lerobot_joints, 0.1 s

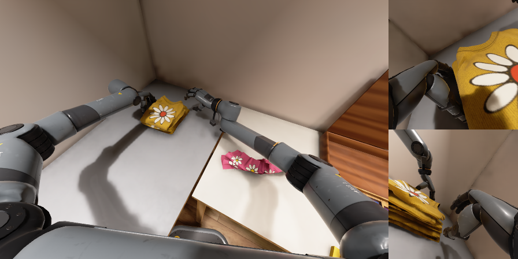R joints 47 23 -60 59 -6 18 58, 699 84 872, 39 60 -70, 38 59 71, 49, tips 17 14 124, 27 80 125, 6 80 125, -16 80 121. L joints 47 58 -58 76 65 -39 25, 705 323 808, -1 -10 -100, -99 13 -1, 96, tips 17 13 122, 29 -106 123, 6 -107 125, -18 -107 121. Torso joints 623. Base. Camera 126 8 1372, 62 7 -78, 11 -99 0
{"right_j1.pos": 47.0, "right_j2.pos": 23.5, "right_j3.pos": -60.0, "right_j4.pos": 59.2, "right_j5.pos": -6.2, "right_j6.pos": 18.2, "right_j7.pos": 58.2, "right_grip.pos": 52, "right_thumb_x.pos": 16.9, "right_thumb_y.pos": 13.9, "right_thumb_z.pos": 123.9, "right_index_x.pos": 26.6, "right_index_y.pos": 79.9, "right_index_z.pos": 124.7, "right_middle_x.pos": 5.6, "right_middle_y.pos": 79.8, "right_middle_z.pos": 124.8, "right_ring_x.pos": -15.5, "right_ring_y.pos": 80.0, "right_ring_z.pos": 121.2, "left_j1.pos": 46.8, "left_j2.pos": 58.5, "left_j3.pos": -58.0, "left_j4.pos": 76.3, "left_j5.pos": 65.3, "left_j6.pos": -38.7, "left_j7.pos": 25.1, "left_grip.pos": 100, "left_thumb_x.pos": 16.9, "left_thumb_y.pos": 12.9, "left_thumb_z.pos": 121.9, "left_index_x.pos": 29.0, "left_index_y.pos": -105.7, "left_index_z.pos": 123.0, "left_middle_x.pos": 5.6, "left_middle_y.pos": -106.6, "left_middle_z.pos": 124.6, "left_ring_x.pos": -18.0, "left_ring_y.pos": -107.0, "left_ring_z.pos": 121.1, "t1.pos": 623.0, "forward.pos": 0.0, "left.pos": 0.0, "turn_left.pos": 0.0}

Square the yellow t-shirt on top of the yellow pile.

{"right_j1.pos": 47.0, "right_j2.pos": 23.5, "right_j3.pos": -60.0, "right_j4.pos": 59.3, "right_j5.pos": -6.2, "right_j6.pos": 18.2, "right_j7.pos": 58.2, "right_grip.pos": 52, "right_thumb_x.pos": 17.0, "right_thumb_y.pos": 13.6, "right_thumb_z.pos": 123.9, "right_index_x.pos": 26.8, "right_index_y.pos": 79.6, "right_index_z.pos": 124.9, "right_middle_x.pos": 5.6, "right_middle_y.pos": 80.4, "right_middle_z.pos": 124.7, "right_ring_x.pos": -15.6, "right_ring_y.pos": 79.8, "right_ring_z.pos": 121.2, "left_j1.pos": 47.2, "left_j2.pos": 58.0, "left_j3.pos": -58.0, "left_j4.pos": 75.9, "left_j5.pos": 66.6, "left_j6.pos": -38.8, "left_j7.pos": 22.9, "left_grip.pos": 100, "left_thumb_x.pos": 17.1, "left_thumb_y.pos": 12.6, "left_thumb_z.pos": 122.6, "left_index_x.pos": 29.0, "left_index_y.pos": -101.7, "left_index_z.pos": 124.0, "left_middle_x.pos": 5.6, "left_middle_y.pos": -106.6, "left_middle_z.pos": 124.5, "left_ring_x.pos": -17.8, "left_ring_y.pos": -107.1, "left_ring_z.pos": 121.1, "t1.pos": 623.0, "forward.pos": 0.0, "left.pos": 0.0, "turn_left.pos": 0.0}
